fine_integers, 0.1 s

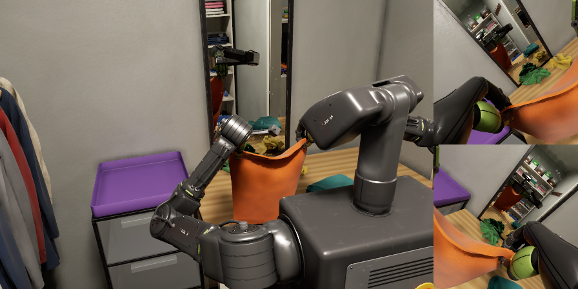R 511 -116 1138, 36 6 -93, 92 16 36, 2, tips 16 40 122, 21 58 124, 4 57 124, -13 54 121, -28 56 109. L 512 105 1137, 35 -6 -93, -92 16 -36, 1, tips 15 -40 124, 22 -56 125, 4 -55 125, -13 -50 122, -27 -53 109. Base. Camera -396 346 1580, 90 -17 -40, -22 -97 -6
51113,-11625,113836,18459,22041,4091,228,1578,4019,12246,2113,5797,12444,380,5697,12398,-1250,5368,12133,-2761,5598,10926,51187,10526,113723,-18490,22029,-4103,94,1524,-3953,12415,2153,-5580,12538,434,-5516,12515,-1280,-5005,12192,-2703,-5254,10927,0,0,0

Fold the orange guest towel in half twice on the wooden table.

51240,-11623,116477,18715,22350,3545,0,1684,5139,11822,2015,5153,12266,393,5492,12313,-1252,5408,12136,-2762,5593,10928,51264,10617,116581,-18784,22372,-3479,0,1633,-5567,11809,2056,-4542,12122,405,-5163,12304,-1281,-5001,12193,-2710,-5248,10928,2,2,0
